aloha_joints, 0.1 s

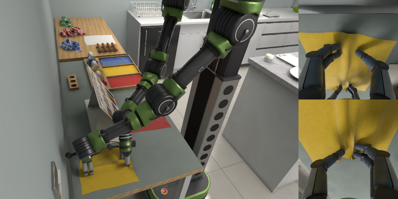R joints -43 24 55 33 -52 124, 467 198 815, 0 0 -100, -9 -100 0, 21, tips 0 -16 143, 12 24 145, -12 19 145. L joints 3 37 33 40 -80 70, 641 181 817, 1 0 -100, -10 -100 0, 36, tips 0 27 145, 12 -28 147, -12 -25 146. Torso joints 726. Base. Camera 659 824 1685, -34 -73 -60, -93 36 8
[0.052, 0.650, 0.575, 0.698, -1.395, 1.230, 0.29, 0.000, 0.027, 0.145, 0.012, -0.028, 0.147, -0.012, -0.025, 0.146, -0.744, 0.418, 0.964, 0.573, -0.913, 2.158, 0.16, 0.000, -0.016, 0.143, 0.012, 0.024, 0.145, -0.012, 0.019, 0.145, 0.726, 0.000, 0.000, 0.000]

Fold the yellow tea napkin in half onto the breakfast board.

[0.053, 0.662, 0.542, 0.701, -1.383, 1.215, 0.11, 0.000, 0.012, 0.140, 0.012, -0.016, 0.144, -0.012, -0.014, 0.143, -0.742, 0.421, 0.951, 0.586, -0.906, 2.146, 0.18, 0.000, -0.019, 0.144, 0.012, 0.021, 0.146, -0.012, 0.021, 0.146, 0.725, 0.000, 0.000, 0.000]
